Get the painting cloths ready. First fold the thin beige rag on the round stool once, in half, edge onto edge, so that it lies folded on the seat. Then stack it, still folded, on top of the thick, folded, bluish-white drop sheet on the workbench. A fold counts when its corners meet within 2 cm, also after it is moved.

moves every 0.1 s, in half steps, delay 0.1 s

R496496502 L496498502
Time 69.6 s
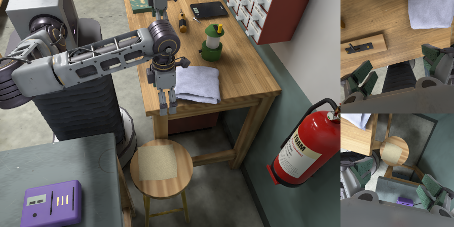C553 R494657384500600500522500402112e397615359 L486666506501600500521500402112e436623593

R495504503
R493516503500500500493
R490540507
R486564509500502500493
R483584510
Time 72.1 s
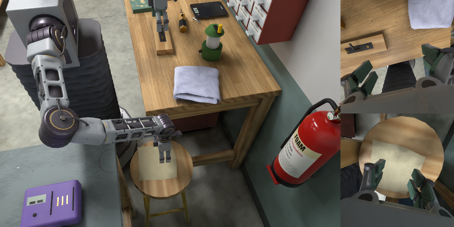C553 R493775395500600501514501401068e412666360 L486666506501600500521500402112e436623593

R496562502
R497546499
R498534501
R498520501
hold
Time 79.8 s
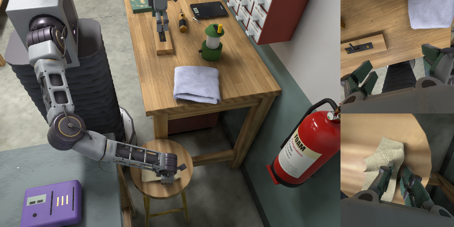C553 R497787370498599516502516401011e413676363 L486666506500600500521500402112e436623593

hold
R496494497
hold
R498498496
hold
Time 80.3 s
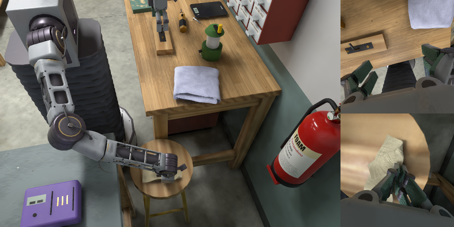C553 R497787370498599516502516401003e413676363 L486666506501600500521500402112e436623593

hold
hold
R498486501492500497500
R497472504484500494500
R497456512485498487500
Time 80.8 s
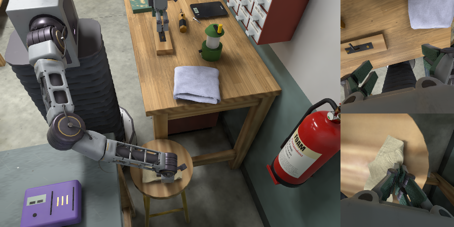C553 R497784370499599511502511401002e412672361 L486666506500600500521500402112e436623593

R495446522489498481500
R492436530492498473500
R491430537494498468500
R488426545496496464500
R488424550499496465500
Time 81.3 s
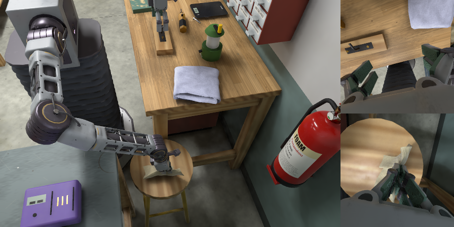C553 R495769378524597503505502400002e408647356 L486666506500600500521500402112e436623593

R490432549503496468500
R492442544503496472500e488444503
R492452539504496476500e477466498
R492456539503496479500
R491462542503496479500
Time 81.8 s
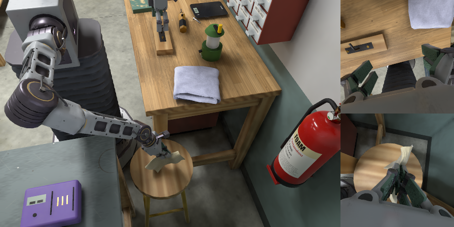C553 R493755389546589507509503400002e404630356 L486666506500600500521500402112e436623593

R491466546503496479500
R490474560502496481500
R489486576503492488500
R489498576503490492500
R493502556
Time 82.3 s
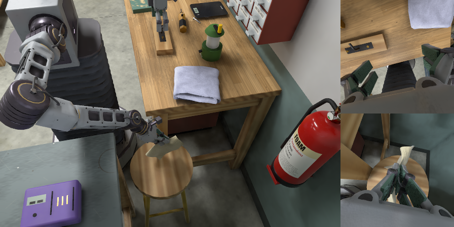C553 R491751406557581512516504401002e400633355 L486666506500600500521500402112e436623593

R495502531501496497500
hold
hold
R498496501
hold
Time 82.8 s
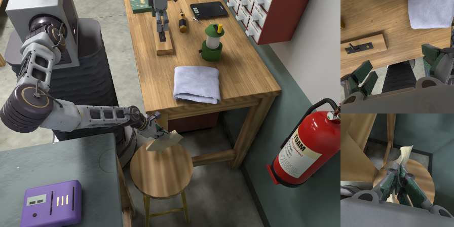C553 R491751409557581513517504402002e401635355 L486666506501600500521500402112e436623593

hold
hold
hold
hold
hold
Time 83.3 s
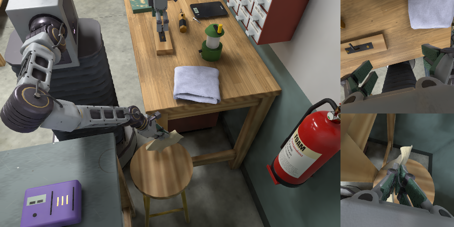C553 R491751409557581513517504402002e401635355 L486666506501600500521500402112e436623593

hold
hold
hold
hold
hold
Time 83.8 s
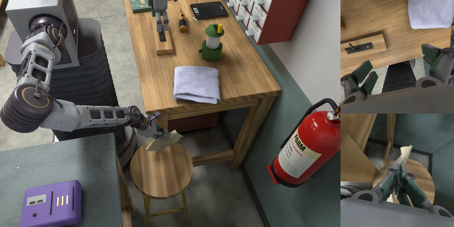C553 R491751409557581513517504402002e401635355 L486666506501600500521500402112e436623593

hold
hold
hold
hold
hold
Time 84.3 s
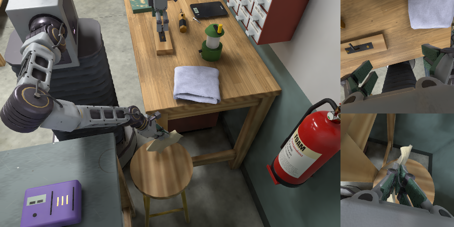C553 R491751409557581513517504402002e401635355 L486666506501600500521500402112e436623593

hold
hold
hold
hold
hold
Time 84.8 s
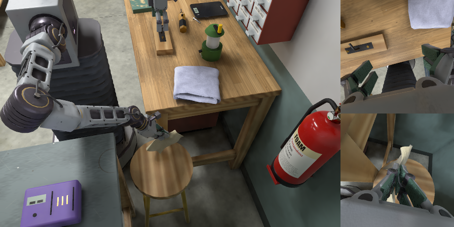C553 R491751409557581513517504402002e401635355 L486666506501600500521500402112e436623593

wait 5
R499506494501500502500
R502518486500500504500
R505530478501500511500
R508534474501502517500
R510526478501504522500
R507516486499504522500e525518506
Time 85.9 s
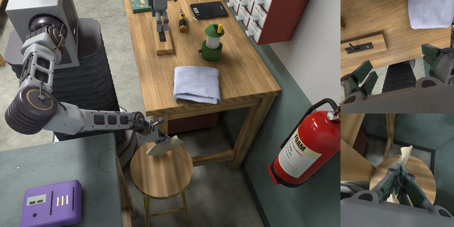C553 R493759403548587513515507401002e404639355 L486666506501600500521500402112e436623593

R503510492499504522500e520518504
R503512488497506528500
R508512485498506534500
R507518486499506536500
R507518488501506535500
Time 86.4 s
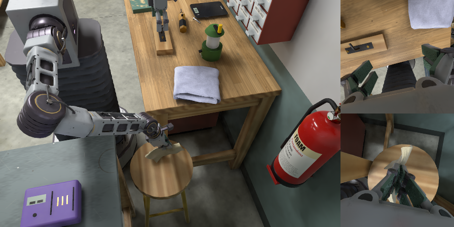C553 R496763400525596511508509401002e408648356 L486666506501600500521500402112e436623593

R505512491500504529500
R502506495499504521500
R499500498498502510500
hold
R497496499
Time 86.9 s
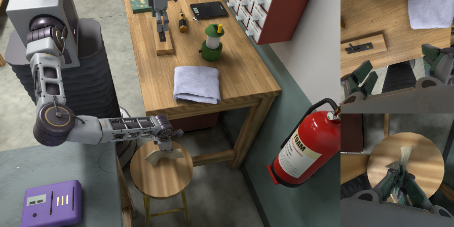C553 R497765398509599510504510401002e410658358 L486666506501600500521500402112e436623593

hold
hold
hold
hold
hold
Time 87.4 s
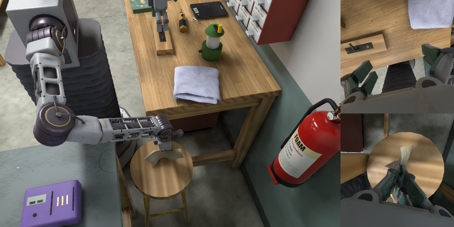C553 R497765398510599510504510401002e410658358 L486666506500600500521500402112e436623593

hold
hold
hold
hold
hold
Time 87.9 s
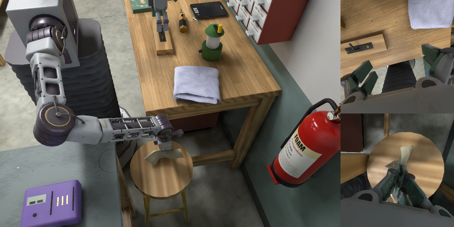C553 R497765398510599510504510401002e410658358 L486666506501600500521500402112e436623593

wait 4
R501498502
R509504500501496497500
R518512496500490496500
R532526489501484493500
R545536479500482491500
R545538464499490498500
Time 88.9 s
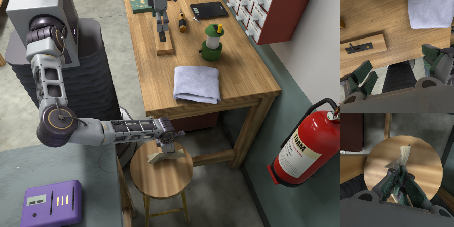C553 R502770396512599512513510401002e412666360 L486666506501600500521500402112e436623593

R536536450499498507500
R529534444499506512500
R523534441497512512500
R518534439496518511500
R512532441496520511500
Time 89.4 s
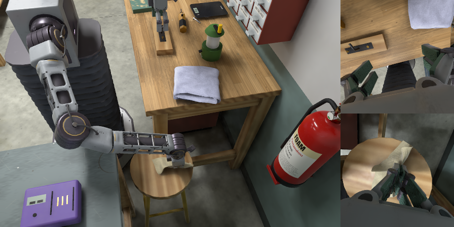C553 R512782381504599511507511401002e418680367 L486666506501600500521500402112e436623593

R507526453497518508500
R503516470498514505500
R500506485
hold
hold
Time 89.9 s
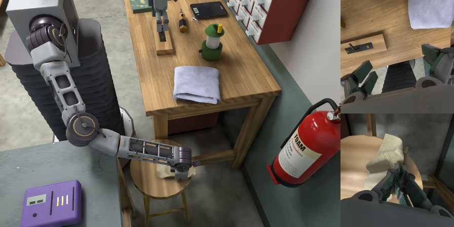C553 R513786373500599510497510401002e421685371 L486666506501600500521500402112e436623593

hold
R497496499500500500510
R498496496500500500525
R499496494
R498494492500500500519
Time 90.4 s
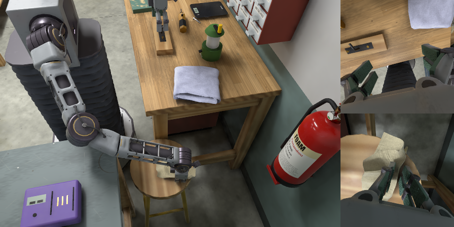C553 R513786372500599510497510401028e422685371 L486666506500600500521500402112e436623593

R498490492
R496484491500500500505
R491474495
R484466499498498501500
R470468503497494499500
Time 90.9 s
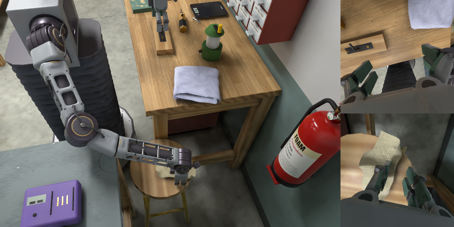C553 R511781371500600509498509400041e420682369 L486666506500600500521500402112e436623593

R455476503497494499500
R442486503498494501500
R440492504500494500500
R453496504500494500500
R467496504
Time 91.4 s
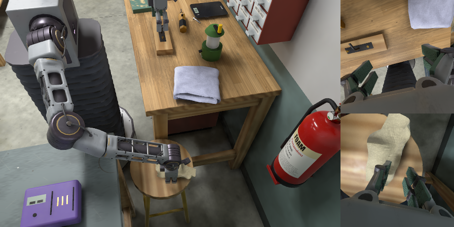C553 R499779371500600508503508400041e412670361 L486666506501600500521500402112e436623593

R484496503
hold
hold
hold
R502508508515506500500
R508520516529510500500
